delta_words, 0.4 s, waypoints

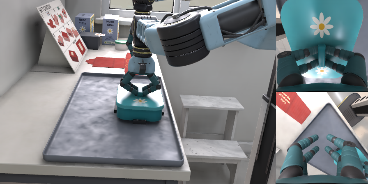R 25 297 1184, 0 100 0, 73 0 -68, 19, tips 18 -16 130, 19 19 131, -19 15 131, -19 -16 131. L 29 371 934, 0 100 -1, -100 0 0, 10, tips 19 12 108, 19 -14 108, -19 -13 108, -19 13 108. Base. Camera 422, 2 36 93, 100 -6 0

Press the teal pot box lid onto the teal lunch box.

R right 0 close 1i500500500m500500500r500500500 L down 3 near 1 close 10t500492495i500512491m500512491r500489492 B500500500
